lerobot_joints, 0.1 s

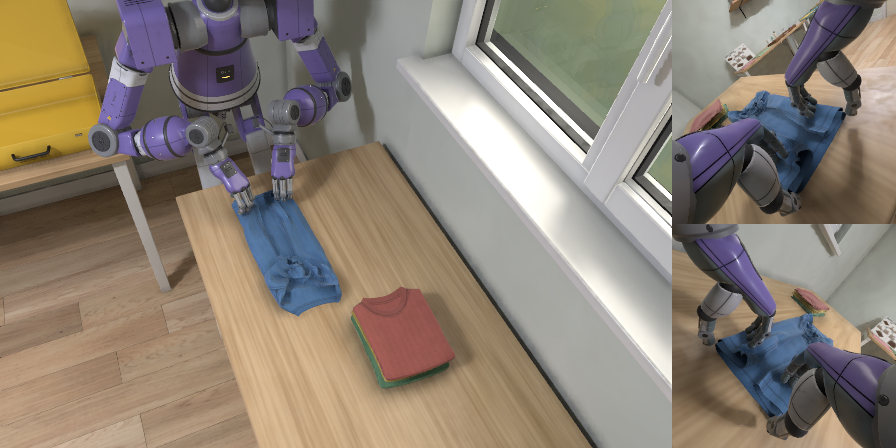R joints 28 34 -42 136 9 -80 34, 352 -70 830, 1 0 -100, 92 38 1, 52, tips 15 14 125, 21 80 125, 4 81 125, -12 81 122. L joints 26 29 -42 135 4 -82 32, 347 51 824, 0 -1 -100, -93 36 0, 52, tips 15 -13 124, 21 -80 125, 4 -80 125, -12 -81 122. Torso joints 445. Base. Camera 1406 -272 2013, -57 27 -77, 39 92 3
{"right_j1.pos": 28.3, "right_j2.pos": 34.3, "right_j3.pos": -42.2, "right_j4.pos": 135.8, "right_j5.pos": 8.5, "right_j6.pos": -80.0, "right_j7.pos": 33.5, "right_grip.pos": 54, "right_thumb_x.pos": 14.8, "right_thumb_y.pos": 13.6, "right_thumb_z.pos": 124.6, "right_index_x.pos": 20.7, "right_index_y.pos": 79.8, "right_index_z.pos": 125.0, "right_middle_x.pos": 4.0, "right_middle_y.pos": 80.5, "right_middle_z.pos": 125.4, "right_ring_x.pos": -12.3, "right_ring_y.pos": 80.9, "right_ring_z.pos": 121.6, "left_j1.pos": 26.2, "left_j2.pos": 28.6, "left_j3.pos": -42.4, "left_j4.pos": 134.6, "left_j5.pos": 4.1, "left_j6.pos": -82.1, "left_j7.pos": 31.7, "left_grip.pos": 54, "left_thumb_x.pos": 14.7, "left_thumb_y.pos": -13.3, "left_thumb_z.pos": 124.5, "left_index_x.pos": 21.3, "left_index_y.pos": -79.8, "left_index_z.pos": 125.1, "left_middle_x.pos": 3.7, "left_middle_y.pos": -80.4, "left_middle_z.pos": 125.2, "left_ring_x.pos": -12.4, "left_ring_y.pos": -80.6, "left_ring_z.pos": 121.8, "t1.pos": 444.8, "forward.pos": 0.0, "left.pos": 0.0, "turn_left.pos": 0.0}

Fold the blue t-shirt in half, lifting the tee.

{"right_j1.pos": 27.7, "right_j2.pos": 34.4, "right_j3.pos": -42.4, "right_j4.pos": 134.8, "right_j5.pos": 7.9, "right_j6.pos": -78.5, "right_j7.pos": 33.6, "right_grip.pos": 54, "right_thumb_x.pos": 14.9, "right_thumb_y.pos": 13.2, "right_thumb_z.pos": 124.6, "right_index_x.pos": 20.7, "right_index_y.pos": 79.9, "right_index_z.pos": 125.0, "right_middle_x.pos": 4.0, "right_middle_y.pos": 80.7, "right_middle_z.pos": 125.3, "right_ring_x.pos": -12.3, "right_ring_y.pos": 81.0, "right_ring_z.pos": 121.6, "left_j1.pos": 25.6, "left_j2.pos": 28.7, "left_j3.pos": -42.6, "left_j4.pos": 133.6, "left_j5.pos": 3.6, "left_j6.pos": -80.6, "left_j7.pos": 31.8, "left_grip.pos": 54, "left_thumb_x.pos": 14.8, "left_thumb_y.pos": -13.7, "left_thumb_z.pos": 124.4, "left_index_x.pos": 21.3, "left_index_y.pos": -80.0, "left_index_z.pos": 125.1, "left_middle_x.pos": 3.7, "left_middle_y.pos": -80.5, "left_middle_z.pos": 125.2, "left_ring_x.pos": -12.4, "left_ring_y.pos": -80.8, "left_ring_z.pos": 121.8, "t1.pos": 444.8, "forward.pos": -0.1, "left.pos": 0.0, "turn_left.pos": 0.0}
